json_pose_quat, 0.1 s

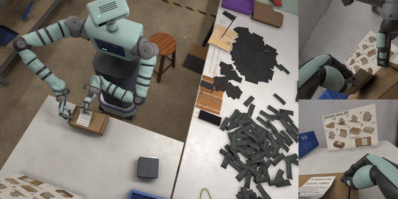R 566 -87 846, 18 81 -56, 98 -21 1, 0, tips 11 42 102, 17 38 103, 3 40 103. L 509 -18 873, 77 8 -63, -63 -6 -77, 0, tips 13 -34 104, 18 -42 105, 3 -44 105. Base. Camera 819 379 1992, -42 -4 -91, -30 95 10
{"right": {"position": [0.566, -0.087, 0.846], "rotation": [0.292, -0.686, -0.556, -0.368], "gripper": 0.000, "thumb": [0.011, 0.042, 0.102], "index": [0.017, 0.038, 0.103], "middle": [0.003, 0.040, 0.103]}, "left": {"position": [0.509, -0.018, 0.873], "rotation": [0.317, -0.670, 0.607, -0.286], "gripper": 0.000, "thumb": [0.013, -0.034, 0.104], "index": [0.018, -0.042, 0.105], "middle": [0.003, -0.044, 0.105]}, "base": [0.000, 0.000, 0.000]}

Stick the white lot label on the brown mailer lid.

{"right": {"position": [0.566, -0.087, 0.841], "rotation": [0.294, -0.687, -0.554, -0.365], "thumb": [0.017, 0.066, 0.087], "index": [0.016, 0.023, 0.094], "middle": [0.004, 0.034, 0.099]}, "left": {"position": [0.505, -0.019, 0.861], "rotation": [0.305, -0.675, 0.614, -0.273], "thumb": [0.014, -0.046, 0.100], "index": [0.017, -0.033, 0.101], "middle": [0.004, -0.041, 0.103]}}
